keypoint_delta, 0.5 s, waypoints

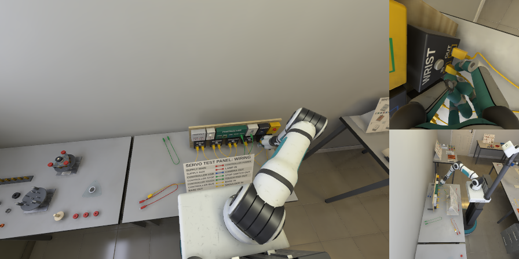R 518 1002 616, -2 87 49, -49 42 -77, 28, tips 0 33 85, 17 -8 146, -6 -11 125, -14 17 146, 18 6 101. Base. Camera 1875, 0 80 60, 100 0 0

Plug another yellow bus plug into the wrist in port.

R532468485494493509487498502t500496515i502500501m491491482r501500501l502501489 B500500500
